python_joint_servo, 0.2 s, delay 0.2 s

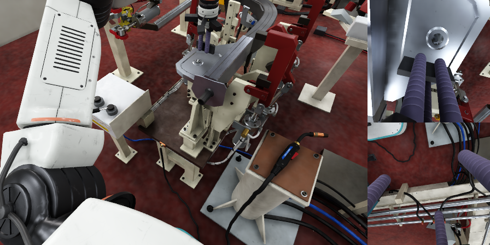R joints 153 73 52 121 70 127 -128, 444 -343 1103, 0 0 -100, 80 60 0, 116. L joints 122 36 43 63 -25 -97 73, 734 371 999, -1 0 -100, -50 87 0, 18. Torso joints 687. Camera 117 42 1436, 49 34 -80, 57 -82 0
right.servo_j([2.668, 1.277, 0.915, 2.105, 1.227, 2.222, -2.230])
right.gripper.move(0.116)
left.servo_j([2.134, 0.621, 0.752, 1.106, -0.442, -1.685, 1.275])
left.gripper.move(0.018)
torso.move(0.687)

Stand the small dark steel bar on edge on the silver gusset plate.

right.servo_j([2.667, 1.278, 0.914, 2.107, 1.227, 2.221, -2.229])
left.servo_j([2.093, 0.628, 0.777, 1.104, -0.486, -1.652, 1.269])
left.gripper.move(0.000)
